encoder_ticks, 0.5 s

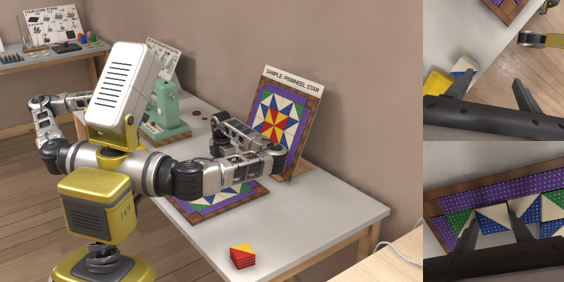R joints 81 39 -80 98 -96 95 94, 462 -162 810, 0 -1 -100, -59 -81 0, 55. L joints 105 51 -90 119 -77 95 -31, 369 180 902, 0 0 -100, -99 17 0, 74. Torso joints 276. Base. Camera -831 -671 1658, 82 35 -46, 37 -93 -4
2972,2490,1135,3159,950,3132,3115,55,3238,2627,1020,3404,1175,3129,1698,74,276,0,0,2048

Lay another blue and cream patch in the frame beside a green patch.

2970,2491,1135,3159,948,3130,3114,74,3238,2627,1020,3404,1175,3129,1698,74,276,0,0,2048
